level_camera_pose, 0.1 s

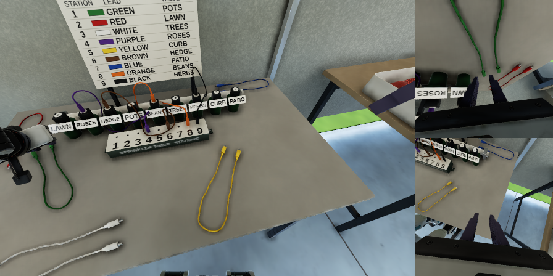R 368 220 278, -15 94 31, 90 0 43, 32. L -539 438 343, -43 71 56, -79 0 -61, 32. Base. Head 0 50. Camera 490, 0 76 64, 100 0 0
R592555319485594531590500543032 L365610336457571556421500439032 B500500500 E500500

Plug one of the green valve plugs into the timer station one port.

E501499
